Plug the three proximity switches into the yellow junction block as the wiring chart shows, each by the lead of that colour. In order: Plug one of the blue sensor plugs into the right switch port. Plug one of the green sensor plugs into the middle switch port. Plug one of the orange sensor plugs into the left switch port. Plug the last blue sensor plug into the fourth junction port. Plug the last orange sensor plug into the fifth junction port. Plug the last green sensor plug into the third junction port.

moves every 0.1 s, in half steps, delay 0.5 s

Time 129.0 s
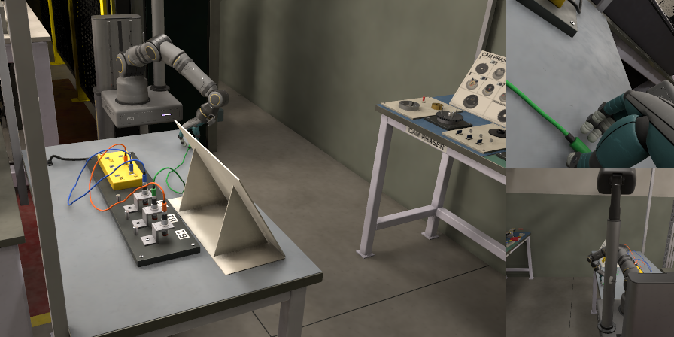C526 R450704718499600502401499512025t513521605i517558605m503558605e418621753

Rt500505500i500496500m500495500
hold
R498502498t500505500m500495500
Rt500506500i500497501m500495500
R496500501t500506499i500497500m500495500
R496500501t500507499i500496500m500495500
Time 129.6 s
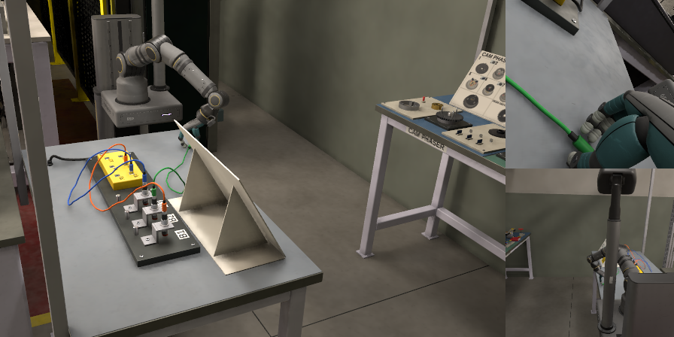C526 R450704718500600501401500512024t513522605i517558605m503557605e418622753

R496498501t500507500i500494500m500495500
R498492498t499501500m500499500
R500484498t499501499i500498500m500498499
R500474498t500506497i500498498m501497498
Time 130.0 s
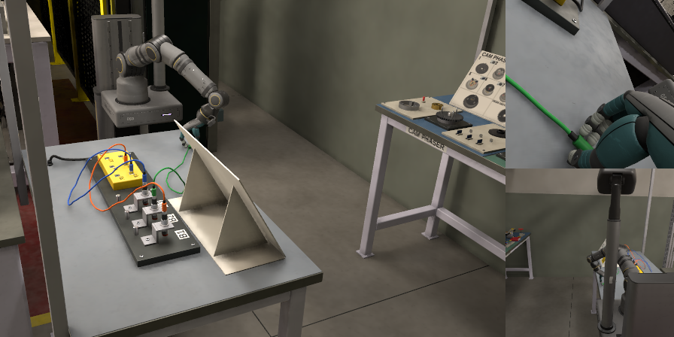C526 R450704718500600501401500512016t513524605i517554605m503551605e418622753

R498464500t501511496i500497498m501496498
R498458500t501512496i500496498
R500458500t501511497i500495498m500496498
R500466500m500495498
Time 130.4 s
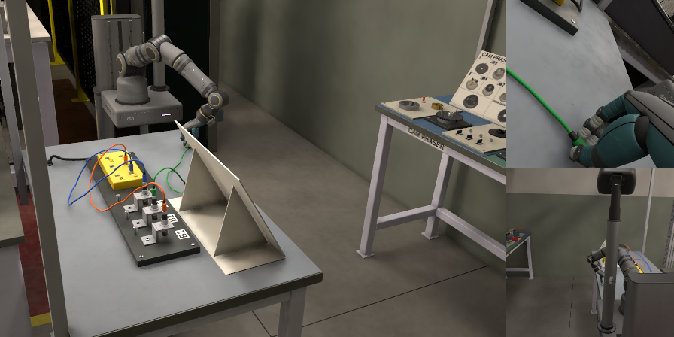C526 R450704718500600501401499512009t513528606i517550606m503548606e417621753

R500478500
Rt500509497
hold
hold
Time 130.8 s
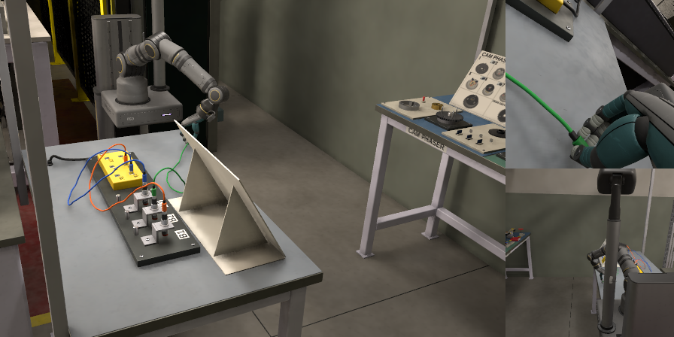C526 R450699718500600501401499512008t513529604i517550605m504548606e416619754

R493490495494496499500
R484478491484492500500
R467472481471484500500
R448476470461480500500
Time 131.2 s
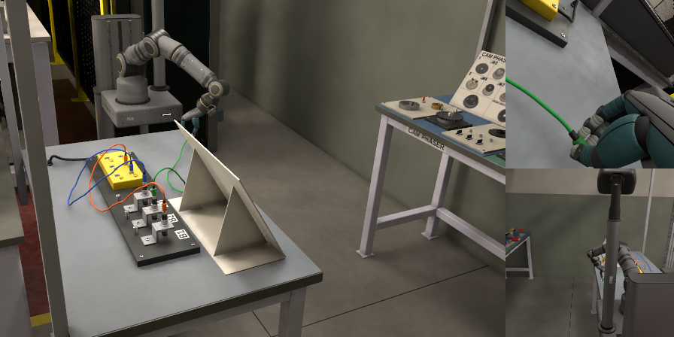C526 R450694718500600501401499512007t514529604i518550605m504548606e416617755

R431482456453476500500
R416486445447476500500
R410488434442476498500
R406488427440478499500
